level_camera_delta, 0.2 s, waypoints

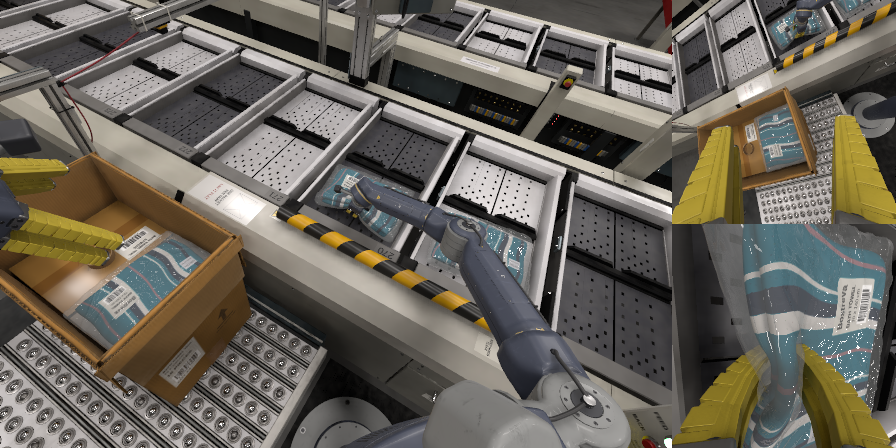R 144 959 782, -3 90 44, 51 -37 78, 8. L -324 352 259, 22 82 53, 70 25 -67, 110. Camera 1004, 5 81 59, 100 -7 0

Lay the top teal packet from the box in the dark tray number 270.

R499497500499500500540 L500500500
